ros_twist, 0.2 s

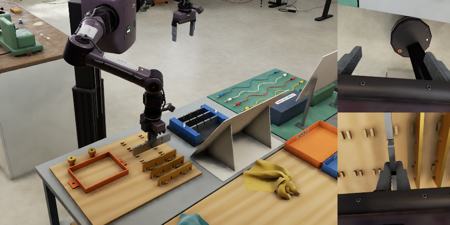R 391 -454 88, 0 0 -100, 80 -60 0, 8. L 387 47 378, 0 1 -100, -51 -86 -1, 110. Base. Camera 722 -1591 962, -20 83 -52, 97 26 5

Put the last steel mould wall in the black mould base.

right_twist: {linear: {x: 0.028, y: 0.039, z: 0.058}, angular: {x: 0.00, y: 0.00, z: 0.00}}
right_gripper: {position: 0.000}
left_twist: {linear: {x: 0.000, y: 0.000, z: 0.000}, angular: {x: 0.00, y: 0.00, z: 0.00}}
left_gripper: {position: 0.110}
cmd_vel: {linear: {x: 0.000, y: 0.000}, angular: {z: 0.00}}
